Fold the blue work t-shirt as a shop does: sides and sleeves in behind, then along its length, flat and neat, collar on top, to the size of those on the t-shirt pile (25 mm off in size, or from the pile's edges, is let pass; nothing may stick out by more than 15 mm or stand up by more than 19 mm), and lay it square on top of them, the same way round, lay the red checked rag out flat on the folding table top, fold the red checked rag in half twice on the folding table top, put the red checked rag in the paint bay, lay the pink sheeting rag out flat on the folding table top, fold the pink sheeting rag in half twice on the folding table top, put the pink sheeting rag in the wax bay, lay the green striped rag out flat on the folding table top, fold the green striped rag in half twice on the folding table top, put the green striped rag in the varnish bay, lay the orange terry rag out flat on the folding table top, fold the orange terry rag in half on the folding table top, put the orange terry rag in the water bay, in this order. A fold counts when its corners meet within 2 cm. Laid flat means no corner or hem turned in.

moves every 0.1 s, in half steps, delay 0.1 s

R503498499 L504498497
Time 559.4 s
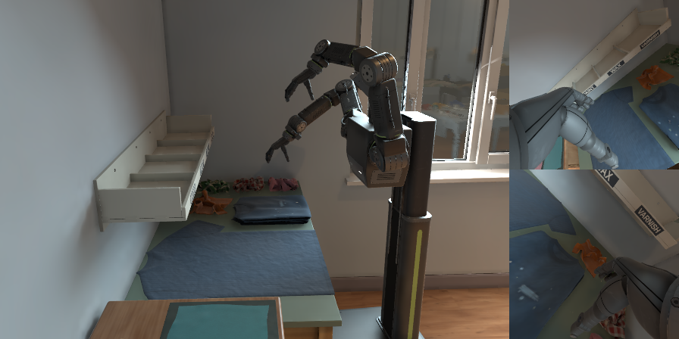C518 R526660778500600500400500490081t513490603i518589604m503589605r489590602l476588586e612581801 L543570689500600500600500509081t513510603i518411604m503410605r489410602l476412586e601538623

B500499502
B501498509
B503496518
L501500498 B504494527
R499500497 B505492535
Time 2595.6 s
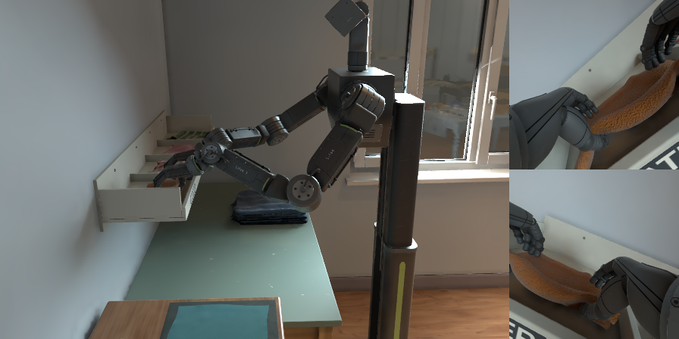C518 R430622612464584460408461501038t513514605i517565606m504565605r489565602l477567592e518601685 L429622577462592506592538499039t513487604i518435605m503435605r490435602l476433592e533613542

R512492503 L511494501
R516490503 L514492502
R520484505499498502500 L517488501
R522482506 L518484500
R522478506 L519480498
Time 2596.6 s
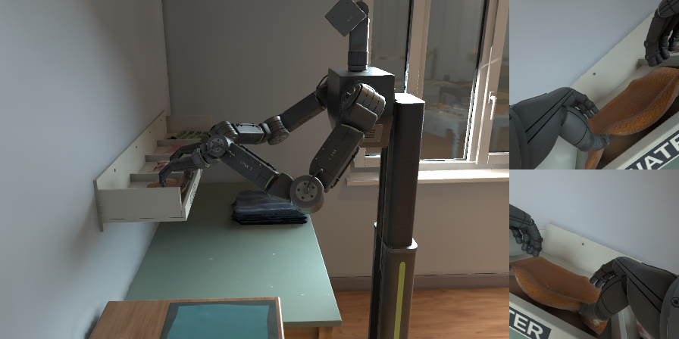C518 R436615613464584460408461501038t513514605i517565606m504565605r489565602l477567592e519601690 L434615576462592506592538498039t513486604i518435605m503435605r490435602l476433592e534612539

R511470505499500497500 L510470498501500498500
R509470504499500497500 L508470497499500497500
R505470504499500497500 L504470497
R502470505 L499468497499500497500
R499470506499500497500 L497468496
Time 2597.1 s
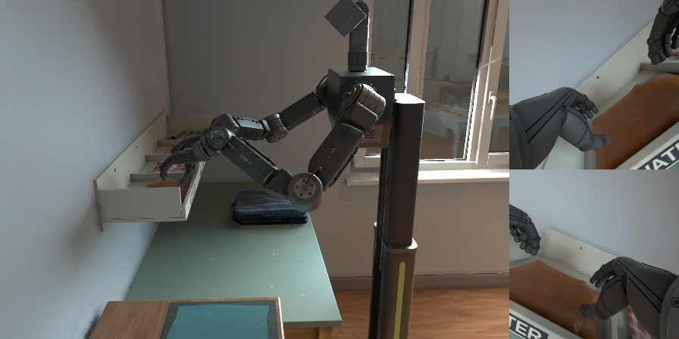C518 R437609614465585460407463501038t513514605i517565606m504565605r489565602l477567592e518599691 L435609575463593505593537498039t513486604i518435605m503435605r490435602l476433592e532610537

R497470507 L495470496502500496500
R494472508499500497500e486476502 L494472495
R492472507501500498500 L491472496499500497500
R489472508501500498500 L489474495499500497500
R489476510501500498500 L486474496
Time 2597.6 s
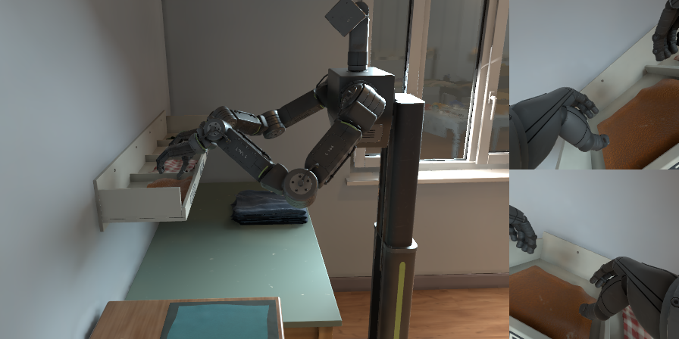C518 R435604615467585460407464501038t513514605i517565606m504565605r489565602l477567592e515595692 L433604574465594506594535498039t513486604i518435605m503435605r490435602l476433592e529606538

R487478509499500497500 L486478496
R489482508 L488482497501500498500
R490486507 L492486498
R494488504 L495488497
hold
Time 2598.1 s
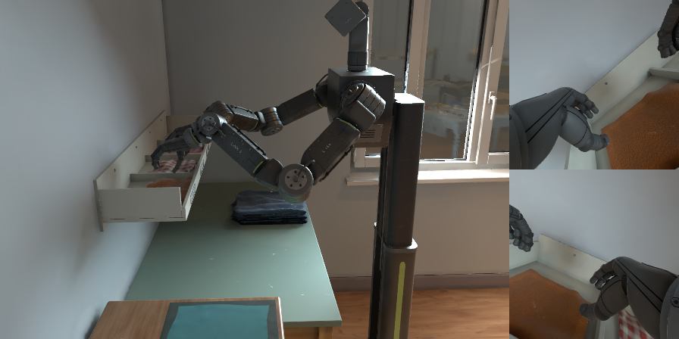C518 R432601616468586460406465501038t513514605i517565606m504565605r489565602l477567592e514592691 L430601573466594506594534498039t513486604i518435605m503435605r490435602l476433592e526604538

R502496501500500500500
R504498502
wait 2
R501498503504498500500t500495500i500505500m500505500r500505500l500504500
R498498504506496501500t500489500i500511500m500511500r500511500l500508500
R495496506513492501500l500508500
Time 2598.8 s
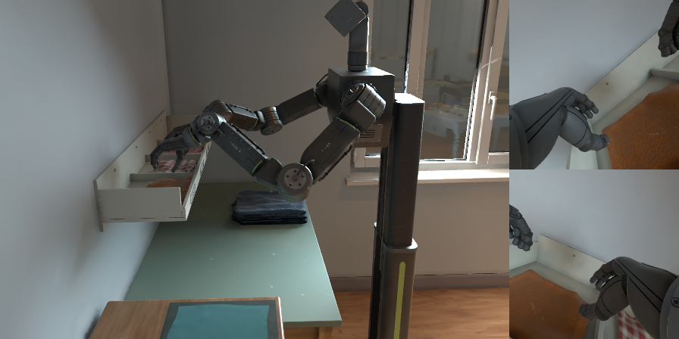C518 R432601617468586461406466500047t512510605i517569606m503569605r489570602l477571592e513592691 L430600573466594506594534498039t513486604i518435605m503435605r490435602l476433592e526604538

R493498510516488503500
R489498515522484504500r500502500l500503499
R487500518524482505500
R484502519526478506500
R484504519525476507500
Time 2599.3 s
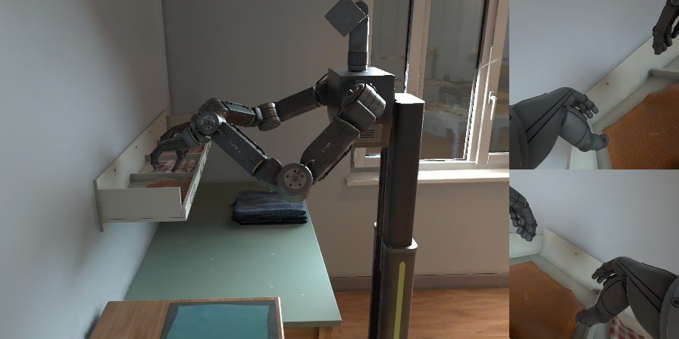C518 R429601619470591471408464484060t512503605i517575606m503576605r489576602l477577591e512587693 L430600573466594506594534498039t513486604i518435605m503435605r490435602l476433592e526604538

R484504519524474509500
R484506521523474508500
R483508523521472507500
R480510524518470508500
R480512524514468507500
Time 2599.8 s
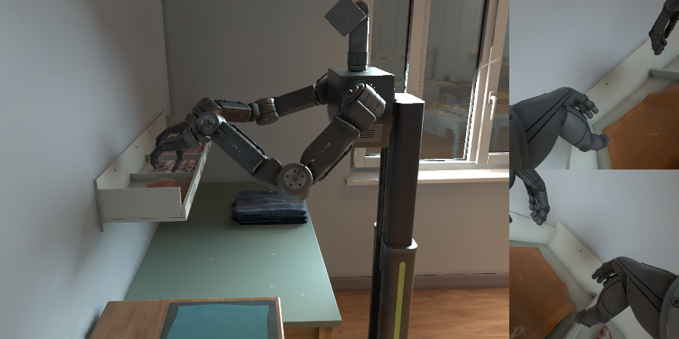C518 R425603624469593480416464461060t512503605i517575606m503576605r489576602l477578591e510582695 L430600573466594506594534498039t513486604i518435605m503435605r490435602l476433592e526604538

R479512526510466507500
R479514526506466507500
R479514526501464507500
R479514526498466508500
R481516526496466509500
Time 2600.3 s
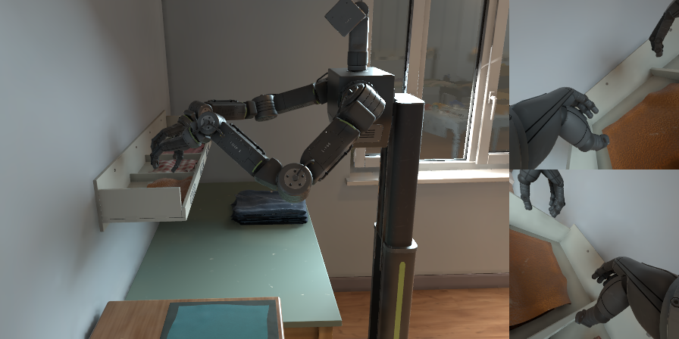C518 R419607629471592475432462438060t512503605i517575606m503576605r489576602l477578591e510580696 L430600573466594506594534498039t513486604i518435605m503435605r490435602l476433592e526604538

R482520525491466509500
R484522521489466510500
R485520517487470509500
R489520515489474508500
R492514512490480507500
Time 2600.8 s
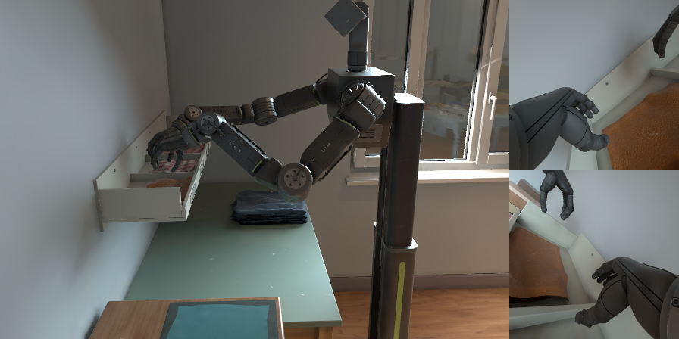C518 R415611632472589463447454429060t512503605i517575606m503576605r489576602l477578591e509582689 L430600573466594506594534498039t513486604i518435605m503435605r490435602l476433592e526604538

R498510510493486506500
hold
hold
hold
R505498503500500500500
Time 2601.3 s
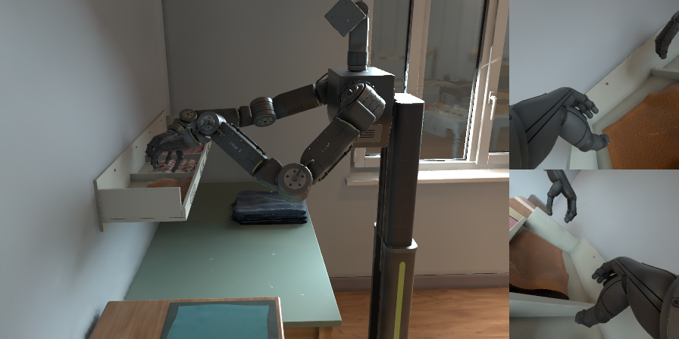C518 R414612633473587459453450427060t512503605i517575606m503576605r489576602l477578591e508581685 L430600573466594506594534498039t513486604i518435605m503435605r490435602l476433592e526604538

hold
hold
hold
R508494497501504498500t500505500i500497500m500494500r500494500l500495501 Lt500495500i500505500m500505500r500505500l500505500
R510490493504508497500t500511500i500491500m500489500r500488500l500489501 L504498502498502499500
R515484487504514495500t500512500i500490500m500488500r500487500l500488501 Lt500495500i500505500m500505500r500505500l501505500
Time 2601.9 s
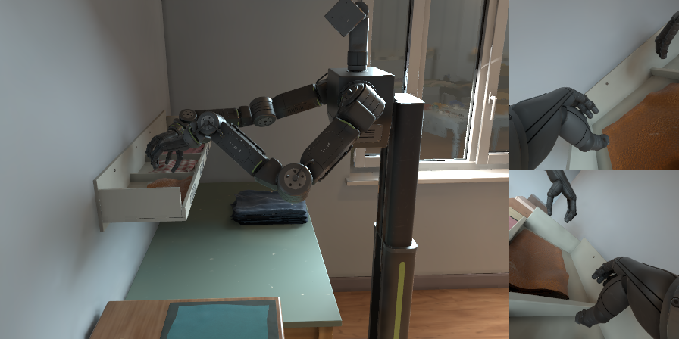C518 R414612633473587459452451428056t513505605i517574606m504573605r489573602l477574592e508582686 L430600573466594506594534498034t513484604i518438605m503438605r490437602l476435592e526604538

R517482483507520494500t500511500i500490500m500488500r500488500l500489500 L502498501496504498500t500496500i500504500m500504500r500503500l501504500
R523480475508526493500t500509500i500490500m500495500r500495500l500497500 L501500498496506498500t500495499i500503499m500502499r500502500
R524480472509530491500t500503500i500494500m500495500r500496500l500497500e500476538 L499500497497508496500t500499500i500501500m500501500
R529482467509532491500t500503500i500495500m500497500r500498500l500497500 L500502496497508496500t500497500i500503500m500501500
R529486467510534489500t500502499i500497499m500498500 L500504496495506496500t500491498i500506499m500503499
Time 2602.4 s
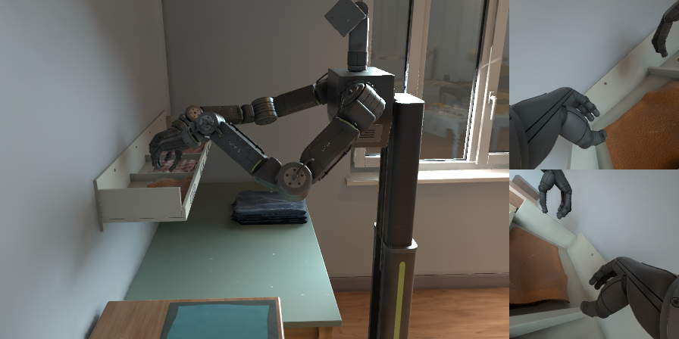C518 R418608629471591471436459435028t513519605i517559606m504559605r489559602l477562592e509580694 L430601573468595505594532493024t513479604i518443605m503442605r490442602l477440592e525602538

R529490467508534488500t501510498i500493498m500497499 L500506496495506496500t500498500i500501500m500501500
R529492467508534488500t500502500i500498500m500499500 L500508496496506494500t500502500i500498500m500499500
R526494468508536488500i501501500 L498508495496506494500i500496501
R524496467510536489500 L498510495494504493500
R523500469508536488500t500498500i500502500 L498514495495504491500
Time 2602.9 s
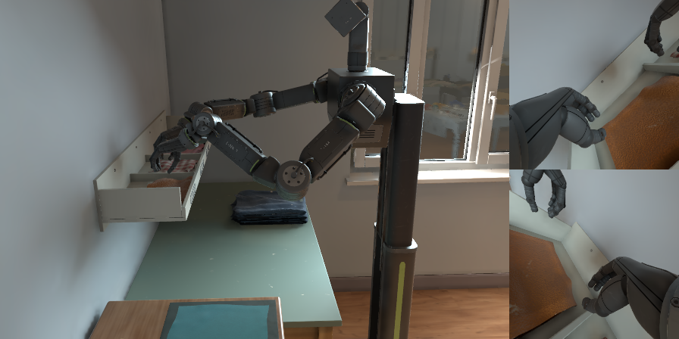C518 R423608622473595484419469451022t513522604i518557605m504557605r489558602l477560592e508576693 L429603571472596504595528489023t513478604i518443605m503442605r490442602l477440592e524601537

R522504471508536488500t500499500 L498518495496504489500
R522506473506536487500 L496522494499504488500
R522510473505534485500 L495524496499504488500
R522516473506534483500 L494530493497502488500
R521524474506532483500 L494536493498502486500
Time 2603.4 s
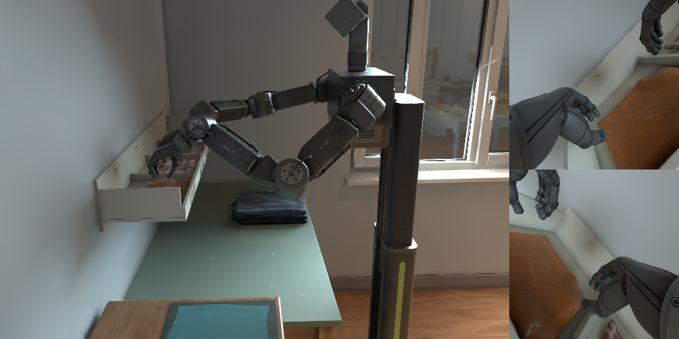C518 R427610616480598494406479471024t513521604i517558605m504557605r489558602l477560592e506576684 L428608570481598502597519486024t513479604i518443606m503442605r490442602l477440592e523600538

R518532480504526486500 L496544494499502488500
R514540484502520490500 L497552496500502491500
R511548492 L501556498
R508552497 L504556502
R506550501 L504550502
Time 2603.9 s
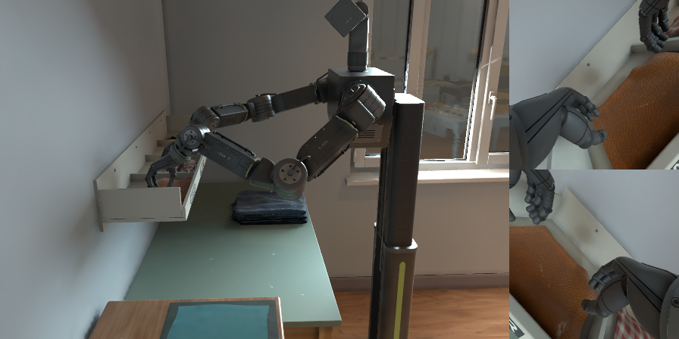C518 R429617613487599498402487484024t513521604i517558605m504557605r489558602l477560592e507579677 L427617569487599502598513484024t513479604i518443606m503442605r490442602l477440592e523601539

R505544503e504514491 L504544502
R504534502 L502532501
R504524502 L504524502
R504514502 L504514502
hold
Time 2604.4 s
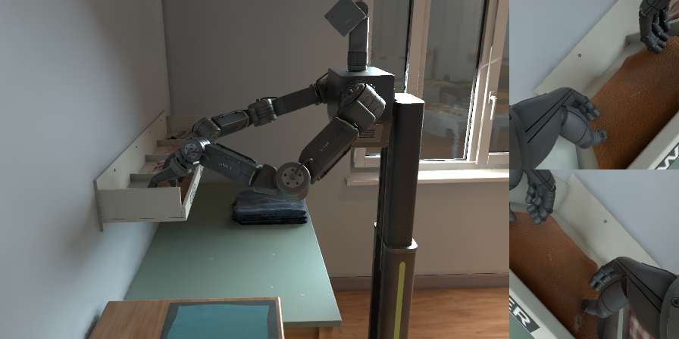C518 R430625613487599498402487484024t513521604i517558605m504557605r489558602l477560592e507581676 L427626569487599502598513484024t513479604i518443606m503442605r490442602l477440592e525604540

hold
Lt500501501
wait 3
R503500504 L502500501
R503502504
Lt499502500
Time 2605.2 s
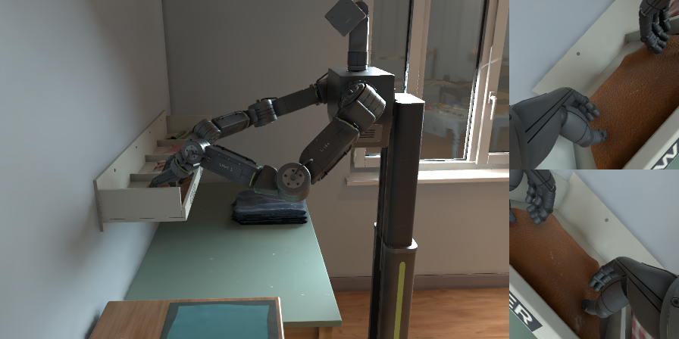C518 R430626613487599498402487484024t513521604i517558605m504557605r489558602l477560592e507581676 L427626569487599502598513484024t513478605i518443606m503442605r490442602l477440592e525604540

R504502502 L503500504
R504502502
Rt500499500
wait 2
R502502501 L502500501
R499500502 L500500500t500502500
R495500502 L496500500
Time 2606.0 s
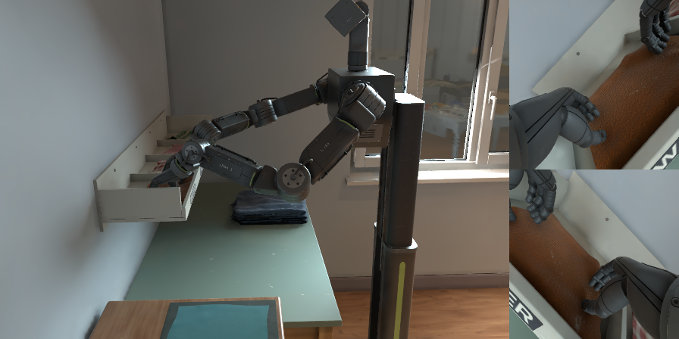C518 R430626613487599498402487484024t513521604i517558605m504557605r489558602l477560592e508581676 L427626569487599502598513484024t512479604i518443606m503442605r490442602l477440592e525604540

R493500501 L493500501
R487500500 L488500503
R484500501t499500501 L486500502
R479498501 L481500502
R479498501 L481500502t500499500
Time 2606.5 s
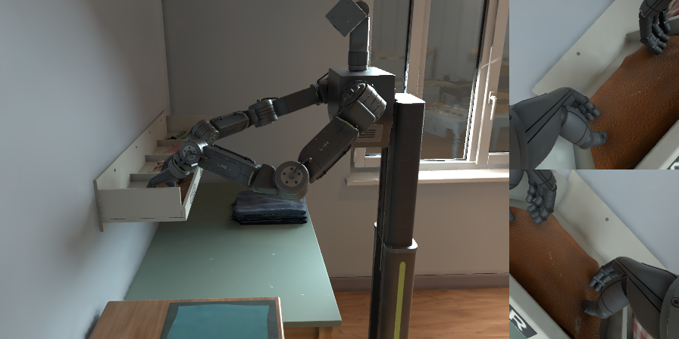C518 R427626613487599498402487484025t512520605i517558605m504557605r489558602l477560592e507581673 L424626569487599502598513484026t512481604i518443606m503442605r490442602l477440592e523602541

R480498500t500501500m500501500 L481498502t500498500
R479498501 L481498502
R482498500 L481498502
R484498501t501501499 L483498503t500498500
R488498501 L488498501
